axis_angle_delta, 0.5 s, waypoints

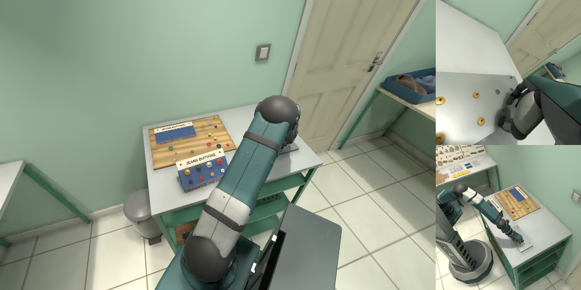R 33 -654 20, 0 0 -100, -6 -100 0, 3, tips 17 33 106, 18 59 108, 7 44 67. Base. Head -60 46. Camera -20 102 748, 35 -60 -72, -87 -50 0

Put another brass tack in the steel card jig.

position: 6.9 -0.8 2.8; rotation: -0.01 -0.37 0.93 4.4; gripper: 0.5; thumb: 0.0 -0.1 0.0; index: 0.0 0.1 0.0; middle: -0.1 0.0 0.6
base: 0.0 0.0 0.0
